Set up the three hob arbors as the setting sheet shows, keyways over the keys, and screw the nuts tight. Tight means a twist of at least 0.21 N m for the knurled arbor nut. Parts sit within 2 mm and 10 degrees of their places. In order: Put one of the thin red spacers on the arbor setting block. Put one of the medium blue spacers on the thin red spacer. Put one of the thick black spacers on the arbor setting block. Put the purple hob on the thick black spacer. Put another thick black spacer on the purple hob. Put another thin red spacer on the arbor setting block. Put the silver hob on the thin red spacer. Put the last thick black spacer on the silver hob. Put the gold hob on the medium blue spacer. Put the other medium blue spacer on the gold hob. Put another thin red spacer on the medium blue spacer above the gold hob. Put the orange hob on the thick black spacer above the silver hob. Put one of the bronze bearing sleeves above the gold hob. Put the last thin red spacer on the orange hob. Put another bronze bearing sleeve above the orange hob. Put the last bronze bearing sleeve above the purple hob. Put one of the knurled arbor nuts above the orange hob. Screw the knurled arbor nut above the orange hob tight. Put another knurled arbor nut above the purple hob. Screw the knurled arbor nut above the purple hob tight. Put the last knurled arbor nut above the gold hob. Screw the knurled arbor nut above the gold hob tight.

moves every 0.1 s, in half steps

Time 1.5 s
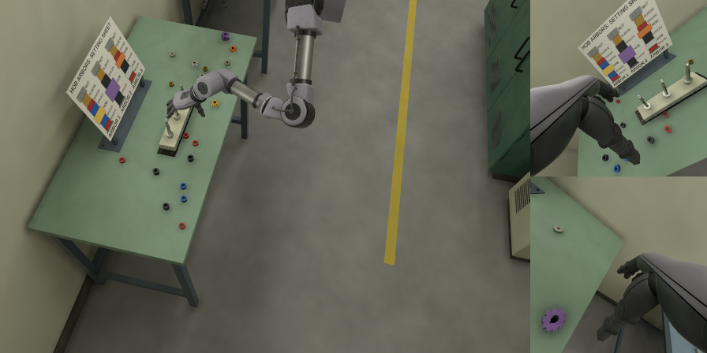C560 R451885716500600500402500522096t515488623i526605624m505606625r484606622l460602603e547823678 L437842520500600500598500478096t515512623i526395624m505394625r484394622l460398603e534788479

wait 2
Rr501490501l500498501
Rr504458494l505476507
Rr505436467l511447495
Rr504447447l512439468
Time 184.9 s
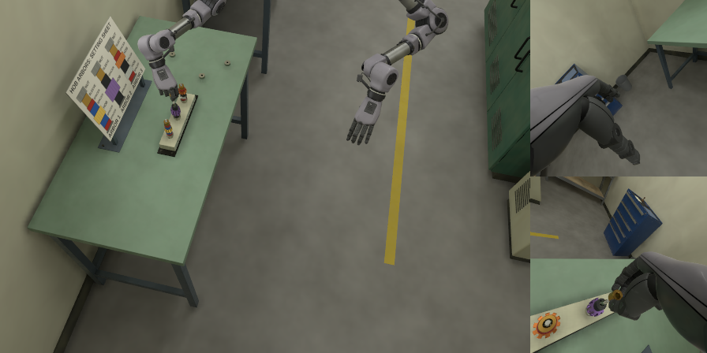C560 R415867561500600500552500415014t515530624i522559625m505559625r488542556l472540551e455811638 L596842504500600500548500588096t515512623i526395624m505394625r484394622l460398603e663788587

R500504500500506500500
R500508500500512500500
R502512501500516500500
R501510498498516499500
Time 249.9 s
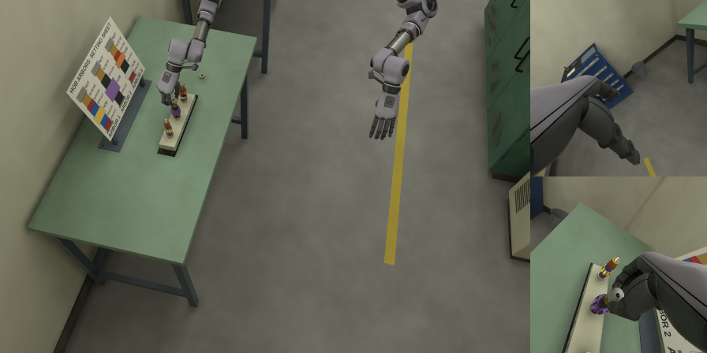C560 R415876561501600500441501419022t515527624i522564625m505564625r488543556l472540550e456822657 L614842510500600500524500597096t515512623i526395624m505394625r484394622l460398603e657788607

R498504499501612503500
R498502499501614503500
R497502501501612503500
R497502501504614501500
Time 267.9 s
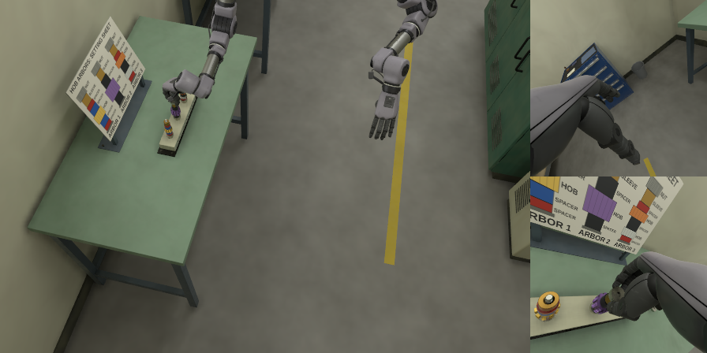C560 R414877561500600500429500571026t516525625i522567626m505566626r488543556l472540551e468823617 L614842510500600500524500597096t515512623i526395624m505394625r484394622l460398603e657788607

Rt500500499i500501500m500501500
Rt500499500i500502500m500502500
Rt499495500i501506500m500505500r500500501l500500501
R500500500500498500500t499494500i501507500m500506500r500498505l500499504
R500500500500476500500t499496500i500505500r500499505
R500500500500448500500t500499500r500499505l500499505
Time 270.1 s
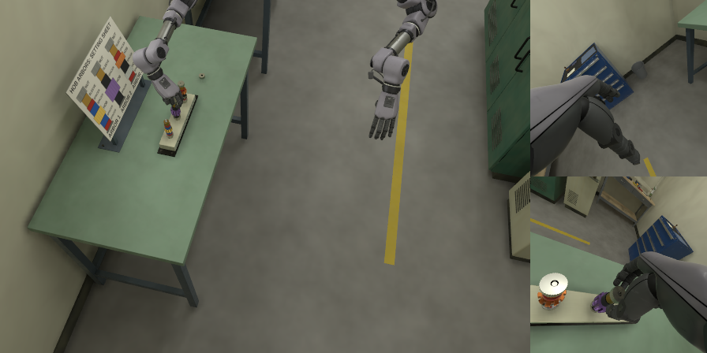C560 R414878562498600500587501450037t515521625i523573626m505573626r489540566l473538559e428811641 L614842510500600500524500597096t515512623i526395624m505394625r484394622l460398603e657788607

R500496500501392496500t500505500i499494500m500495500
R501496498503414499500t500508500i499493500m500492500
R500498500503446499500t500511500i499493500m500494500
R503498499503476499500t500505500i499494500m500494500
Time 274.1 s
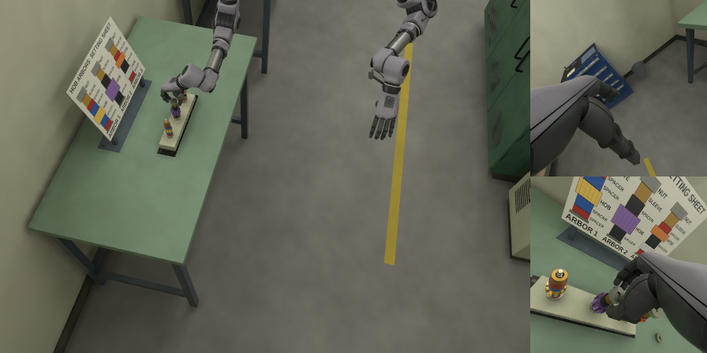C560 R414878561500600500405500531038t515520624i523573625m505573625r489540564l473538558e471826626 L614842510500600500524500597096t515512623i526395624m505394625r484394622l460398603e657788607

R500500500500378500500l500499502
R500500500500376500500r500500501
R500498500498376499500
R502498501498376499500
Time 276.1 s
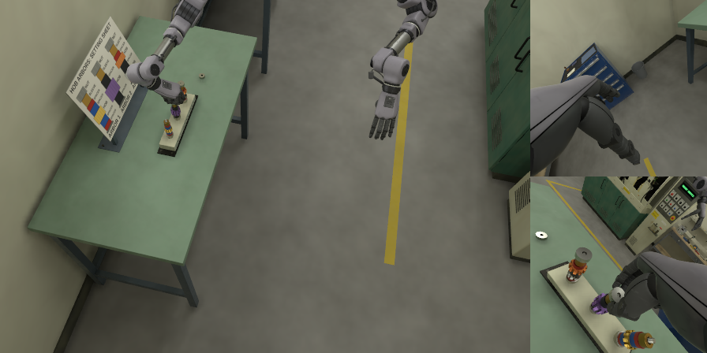C560 R415878562500600500599500512025t515524625i522565625m505564626r489540566l473537559e433812620 L614842510500600500524500597096t515512623i526395624m505394625r484394622l460398603e657788607

R500500500502520501500t501514497i500498499m500496498r500500498l500501498
R498500499500546500500t502521495i500496498m500495497r500500497l500500497
R500500500500574500500i500494498m500494497
R502500501500596500500t502518495i499492498m500492497r500500497l500500498
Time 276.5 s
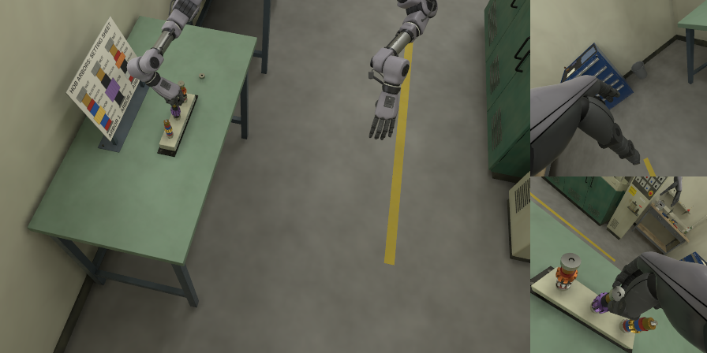C560 R414878562499600501597501474022t515528624i522566625m505565625r489540563l473537557e430812629 L614842510500600500524500597096t515512623i526395624m505394625r484394622l460398603e657788607

R502500501498608499500r500500497l500500498
R502500501498612499500l500500498
R502500501498612499500r500500497l500500498
R503500499497614501500
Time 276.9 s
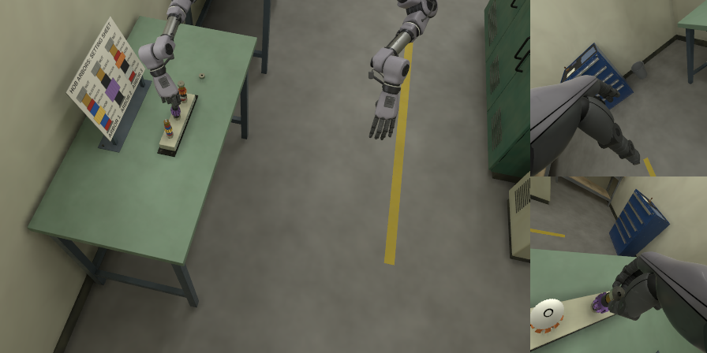C560 R415878562500600502548502412022t515528624i522565625m505565625r489540559l473538554e429811652 L614842510500600500524500597096t515512623i526395624m505394625r484394622l460398603e657788607

R503500499496610501500r500501497l500501498
R501500498496610501500
R501500498497614501500
R501500498499612502500r500501499l500501498
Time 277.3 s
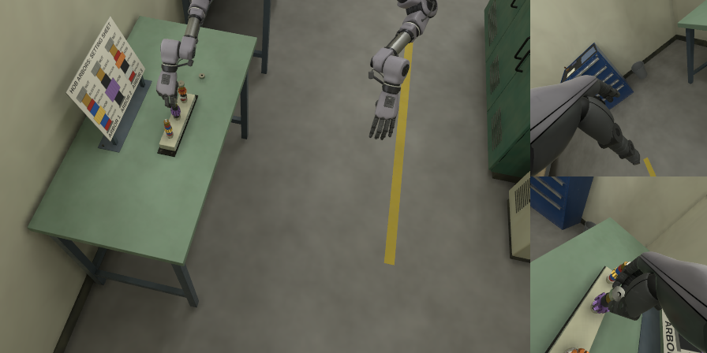C560 R415878561501600500471501404022t515528624i522565625m505565625r488541557l473538553e445817660 L614842510500600500524500597096t515512623i526395624m505394625r484394622l460398603e657788607

R500500500499610502500
R500500500501612503500
R500500500501614503500m500491497r500501499l500501499
R500500500501614503500
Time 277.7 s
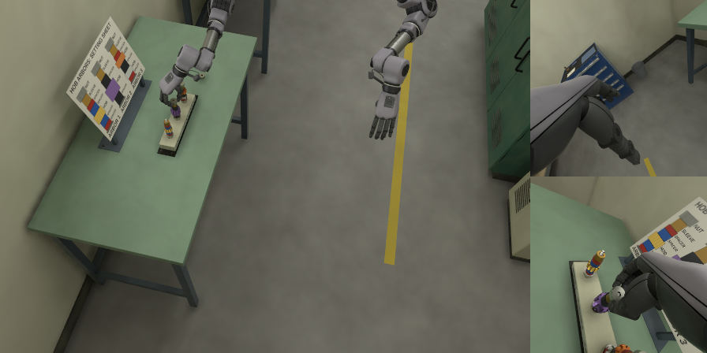C560 R415878561501600499411501454022t515528624i522566625m505565625r488542556l472540551e465825651 L614842510500600500524500597096t515512623i526395624m505394625r484394622l460398603e657788607

R500500500501614503500
R500500500501612503500
R499500502504612501500
R499500502504612501500
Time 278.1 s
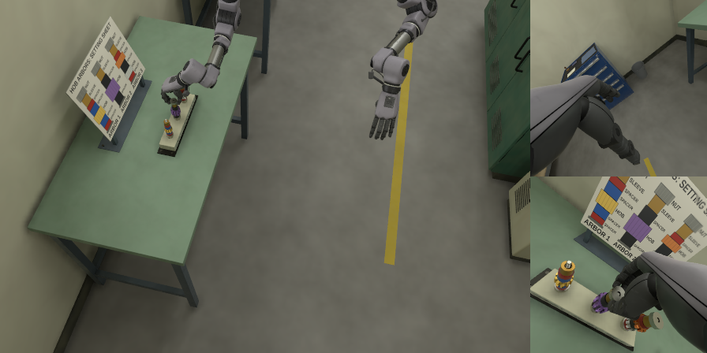C560 R414878561500600499405501531022t515528624i522566625m505565625r488543556l472540550e471826632 L614842510500600500524500597096t515512623i526395624m505394625r484394622l460398603e657788607

R499500502502598501500
R499500502502578501500t501514496i499493498m500493497
R499500502503546499500t500506499i500497499m500497499
Rt500499500i500501500m500501500
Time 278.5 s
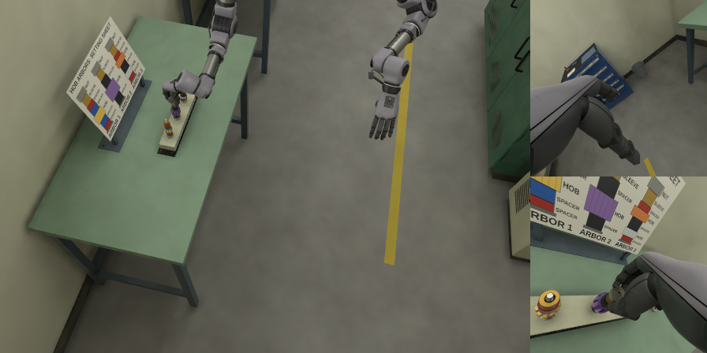C560 R414878561500600499429500571023t515527625i522566625m505565625r488543556l472540550e468824617 L614842510500600500524500597096t515512623i526395624m505394625r484394622l460398603e657788607

hold
Ri500501500m500501500
Rt500500499i500501500m500501500
Rt500499500i500503500m500503500
Rt500495500i501506500m500506500r500499502l500499502
R500500500500492500500t500494500m500506500r500499505l500499504
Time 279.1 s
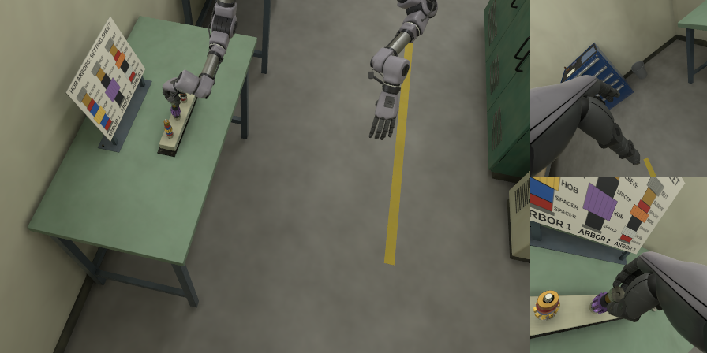C560 R414878561500600500429500571030t515524625i523570625m505569626r488542556l472540551e468823617 L614842510500600500524500597096t515512623i526395624m505394625r484394622l460398603e657788607

R500498500500468500500t500496500r500497506l500499504
R502500501500440500500i500501500r500498506l500499505
R502502501500412500500r500499505l500499505
R502502501500390500500r500500504
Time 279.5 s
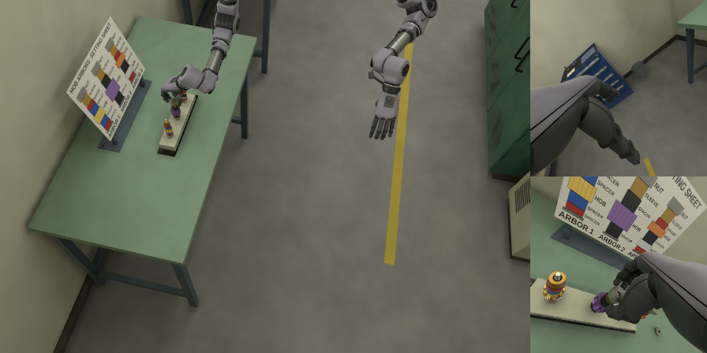C560 R414878561501600500407500538038t515520625i523573625m505573626r489540563l473538557e471826626 L614842510500600500524500597096t515512623i526395624m505394625r484394622l460398603e657788607

R500500500499382502500t500501500
R500498500497378501500l500500501
R500498500498378499500
R500498500498378499500
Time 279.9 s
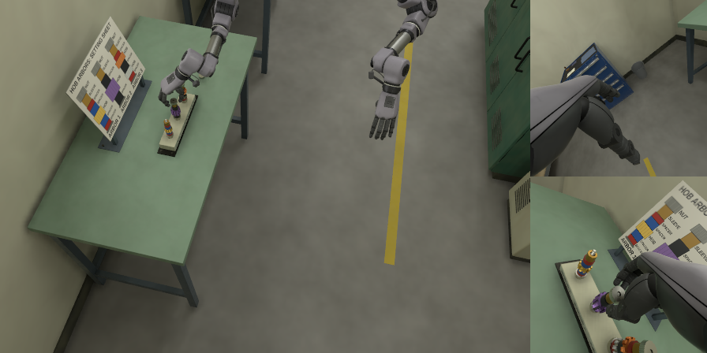C560 R415878561500600501411501455037t515521625i523573625m505573626r489540566l473538559e467826648 L614842510500600500524500597096t515512623i526395624m505394625r484394622l460398603e657788607

R500498500498378499500
R502498501498380499500
R500498500499380497500
R500498500499382497500
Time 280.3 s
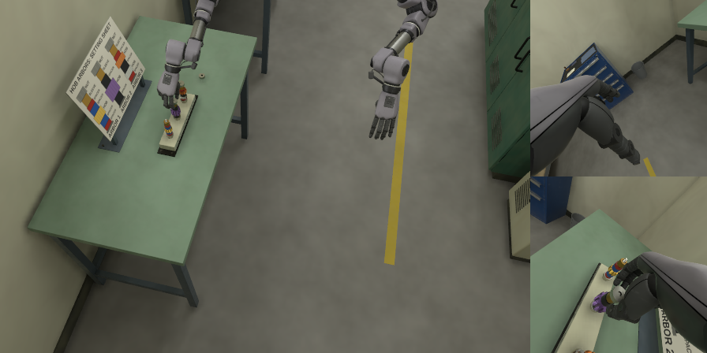C560 R415878561499600501488501401037t515521625i523573625m505573626r489540566l473538559e441816660 L614842510500600500524500597096t515512623i526395624m505394625r484394622l460398603e657788607

R498498499499384496500
R500498500499390496500t500503500i500498500m500497500
R499496497499404496500t500506500i499494500m500494500
R500496500499428496500t500509500i499491500m500491500
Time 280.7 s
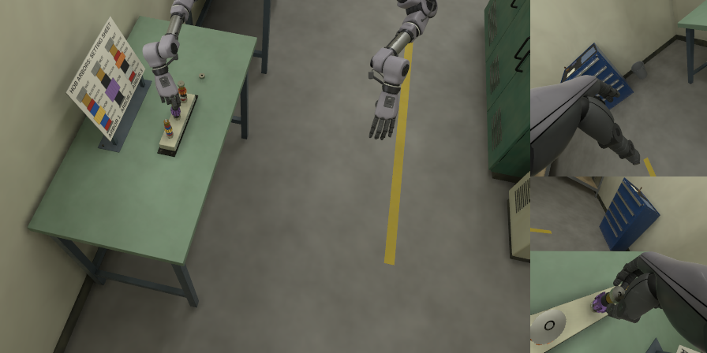C560 R415878561498600500552501414032t515523625i523571625m505570626r489540566l473538559e430811654 L614842510500600500524500597096t515512623i526395624m505394625r484394622l460398603e657788607

R502498501499460496500t500505500i499495500m500494500
Rt500499500i499494500m500494500
Rt500505499i500498499m500498499
R500500500500506500500t500511497i500495499m500496498r500501498l500500498
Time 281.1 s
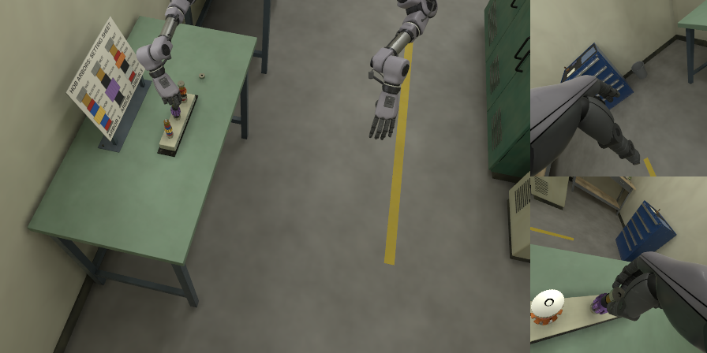C560 R415878561500600500566500425025t515525625i522565626m505565626r489540566l473538559e428810650 L614842510500600500524500597096t515512623i526395624m505394625r484394622l460398603e657788607

R500500500500526500500t501518495i500494498m500494497r500500497
R500500500500552500500t501518495m500493497l500500497
R501500498500578500500i499492498m500491497r500500497
R499500497500594500500t501511497i500494498m500493497r500500497l500500498
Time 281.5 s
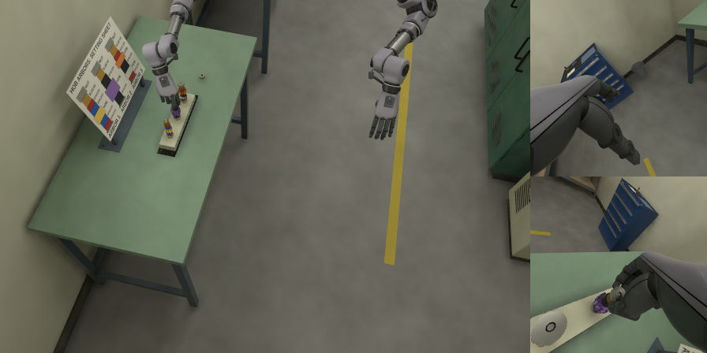C560 R415878562500600501537501407022t515528624i522565625m505566626r489540562l473538556e432811657 L614842510500600500524500597096t515512623i526395624m505394625r484394622l460398603e657788607

R499498497499602502500t501513497m500492497l500500498
R499498497499606502500t502515496i499493498r500500497l500500498
R500500500499608502500t502517496i499492498m500491497l500501498
R498500499499606502500r500501497l500501498
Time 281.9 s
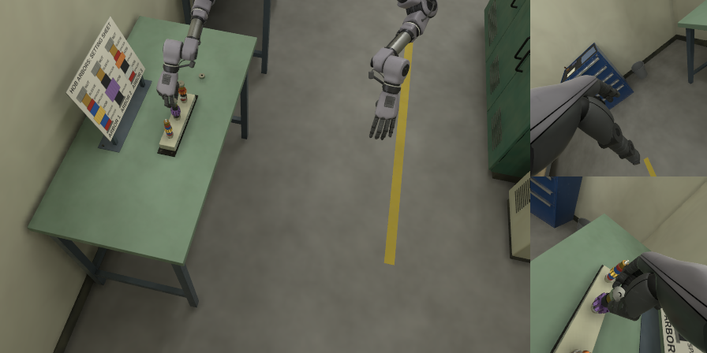C560 R415878561501600500464501407022t515528624i522565625m505566626r489540559l473538554e450820660 L614842510500600500524500597096t515512623i526395624m505394625r484394622l460398603e657788607

R498500499499604502500t501516496l500501498
R498500499501604503500r500501498l500501498
R497500501501606503500
R497500501502608501500t502513496i499493498m500492497r500501499l500501499
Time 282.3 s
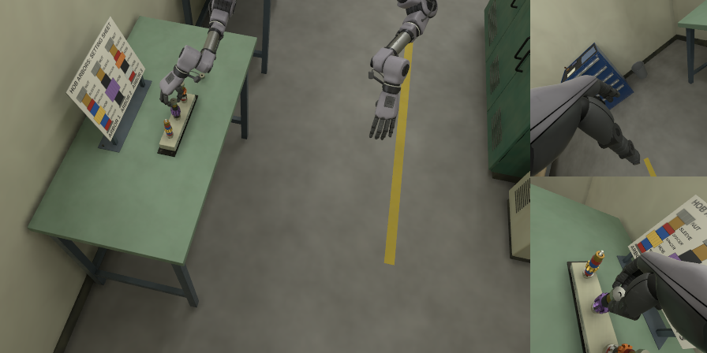C560 R415878561501600499410500457022t514528624i522565625m505566626r488541557l472540552e467826648 L614842510500600500524500597096t515512623i526395624m505394625r484394622l460398603e657788607

R497500503502608501500t502512497i500494499r500502499l500501499
R499500504502606501500t502511497
R499500502502606501500t503512497m500493497
R500500500502602501500t504513497i499493498
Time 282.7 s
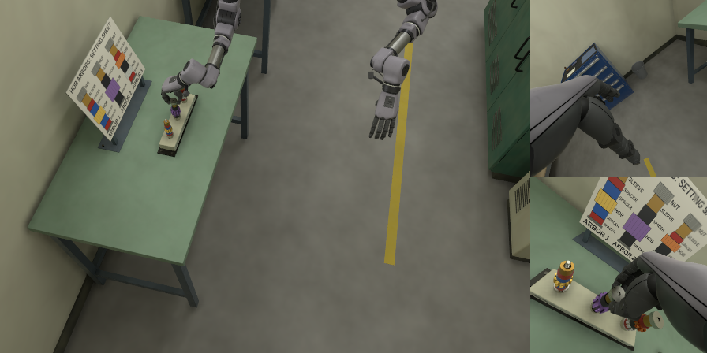C560 R414878561500600499405500532022t513527624i522565626m505564625r488543556l472540551e471826629 L614842510500600500524500597096t515512623i526395624m505394625r484394622l460398603e657788607

R500498500502584501500t505515496i499492497
R500498500503562499500t504511497i500494498m500495498
R499498497501532498500t502503500i500498500m500499500
Rt501499500i500500501m500502501
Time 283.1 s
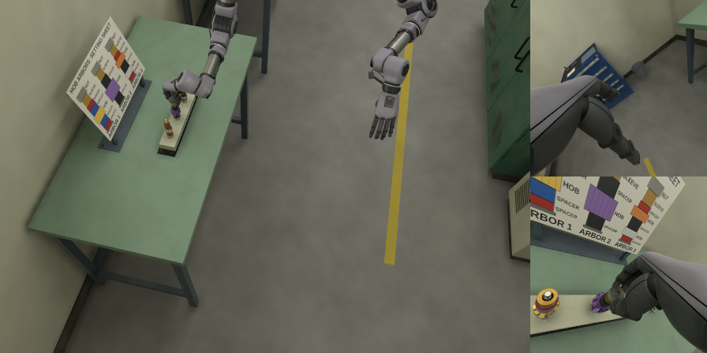C560 R415878562500600500429500570022t511528624i522566626m505564625r488543555l472541551e468824617 L614842510500600500524500597096t515512623i526395624m505394625r484394622l460398603e657788607

R498500499500502500500t502499500
Rt501499500i500501500m500502500
Rt501499500m500502500
Rt501497500i500503499m500505500
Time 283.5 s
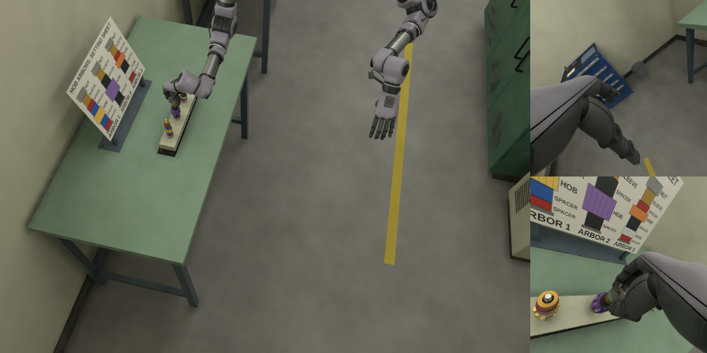C560 R414878561500600500430500571027t512525624i522567626m505566625r488543555l472541551e468823617 L614842510500600500524500597096t515512623i526395624m505394625r484394622l460398603e657788607

Rt502493500i501507499m500507500r500498503l500499503
R500500500500488500500t502494500i501506499r500499505l500499504
R501500498500462500500t502498500i500504500r500499505l500499504
R500502500501430498500r500499506l500499505
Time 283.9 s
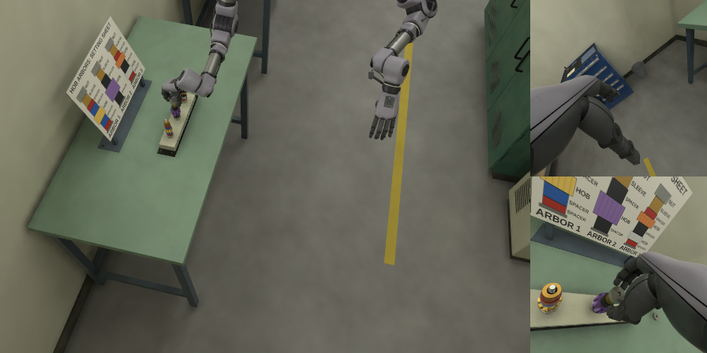C560 R414878561500600500418500558038t514520624i523574625m505573625r488542560l472539555e469824619 L614842510500600500524500597096t515512623i526395624m505394625r484394622l460398603e657788607

R500502500500402500500r500499505
R501500503500392500500t501504500i500497500m500497500r500498505l500498504
R501498503500408500500t501506500i499494500m500495500r500499503
R500498500497436501500m500495500
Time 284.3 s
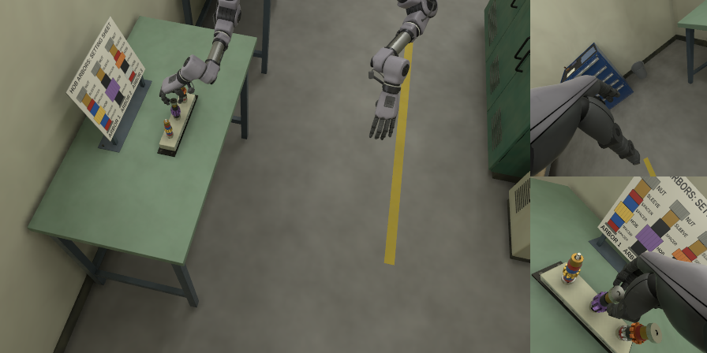C560 R414878561500600501400500493030t515524624i523570626m505569625r489540566l473537559e471826637 L614842510500600500524500597096t515512623i526395624m505394625r484394622l460398603e657788607

R501498498497468501500t500504500i499494500m500495500
Rt500504500i499494500m500495500
Rt500504500i500499500m500495500
Rt500504499i500496499m500498499
Rt501517495i499491497m500493497r500500498l500501499
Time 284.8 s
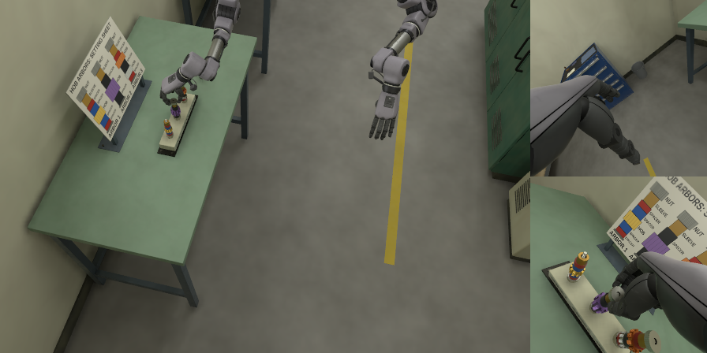C560 R414878561500600500401500485024t515527625i522567626m505565626r489540566l473537559e471826641 L614842510500600500524500597096t515512623i526395624m505394625r484394622l460398603e657788607

R500500500500506500500t502524492i499486496m500489495r500500497l500500497
R500500500500514500500
R500500500500524500500t503523492i499486496m500488495r500500497l500500498
R500500500500534500500r500500497l500500498
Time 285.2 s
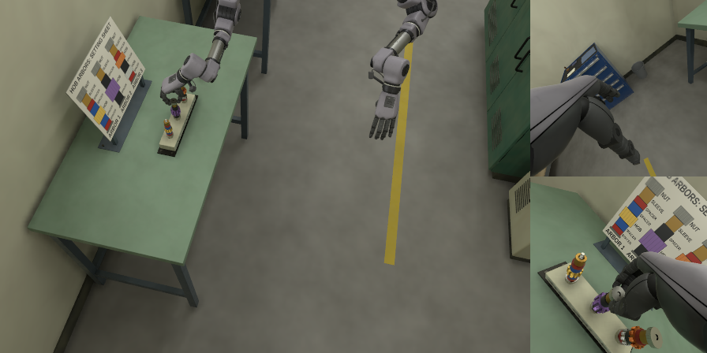C560 R415878561500600500400500494021t513528624i522565625m505565625r489540563l473537556e471827638 L614842510500600500524500597096t515512623i526395624m505394625r484394622l460398603e657788607

R499500502500540500500t505526490i499485495m500487494l500500498
R499500502500542500500t507530489i499484495m500485494r500500497l500500498
R499500502500544500500t509533487i499482494m500484493l500501498
R499500502501544498500r500501497l500501498
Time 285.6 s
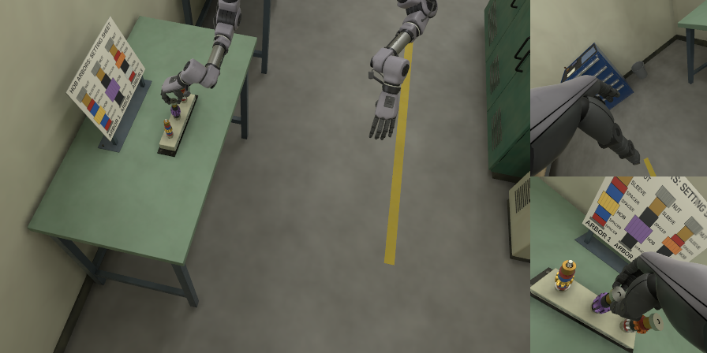C560 R414878561500600499403500524021t511528624i522564625m505565625r489540559l473538554e472826631 L614842510500600500524500597096t515512623i526395624m505394625r484394622l460398603e657788607

R501500503503542499500t510533486l500501498
R501500503502544501500r500501498l500501498
R500500500500544500500
R498500499500544500500
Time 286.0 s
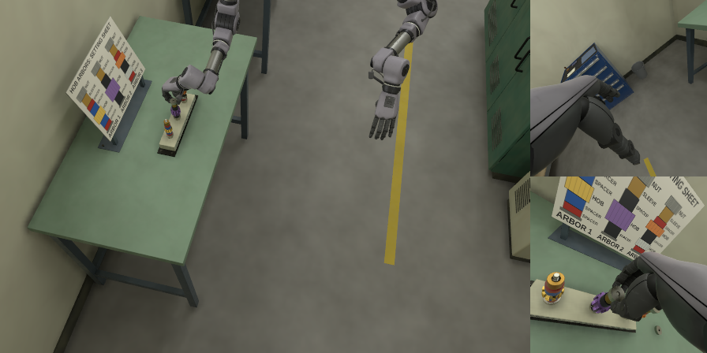C560 R414878561500600500414500552020t510529624i522565626m505563624r488541557l472539552e470825623 L614842510500600500524500597096t515512623i526395624m505394625r484394622l460398603e657788607

R498500499500540500500t512533486m500487494r500501499l500501499
R500500500500532500500
R500498500500522500500t514533486r500501499
R498498499501512498500
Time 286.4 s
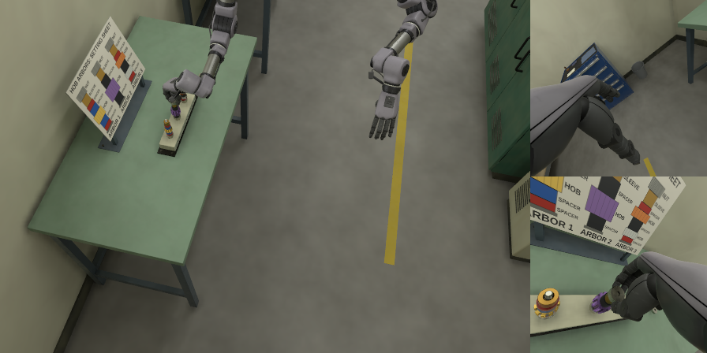C560 R414878561499600500428500570020t509529624i522565626m505563624r488542556l472540551e468824617 L614842510500600500524500597096t515512623i526395624m505394625r484394622l460398603e657788607

R498500499t515533486r500501500
hold
hold
Rt509520494i499489497m500493497
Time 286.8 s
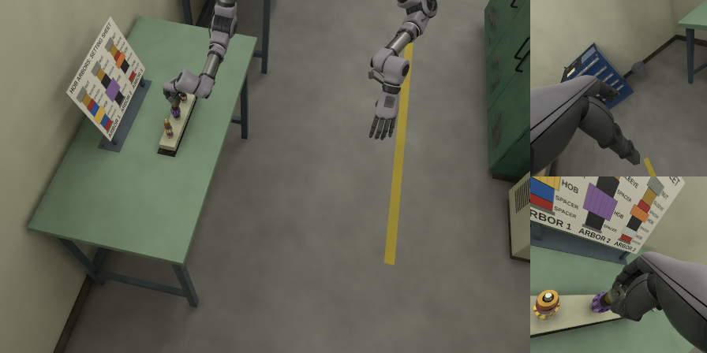C560 R414878561500600500429500571020t511528624i522565626m505563624r488543556l472540551e468824617 L614842510500600500524500597096t515512623i526395624m505394625r484394622l460398603e657788607

Rt499502500i500499500m500499500
R500498500t495500499i500501500m500499500
R500496500t496500499i500501500m500500499
R502488501t498500499i500501500m500500499
